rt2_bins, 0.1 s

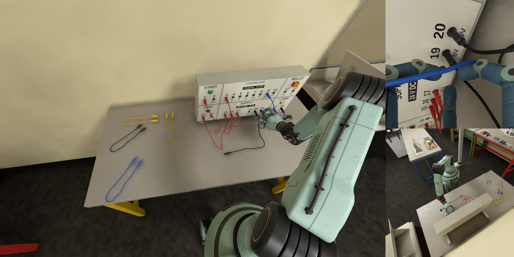R 552 -300 84, 88 15 -44, -47 26 -85, 24, tips 0 -20 132, 17 10 133, -17 10 132. Base. Head -9 54. Camera 40 199 762, 58 -9 -81, -15 -99 0

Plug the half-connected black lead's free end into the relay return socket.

0 112 127 137 128 128 129 213 128 128 128 128 128 128 128 128 128 128 128 128 128 128
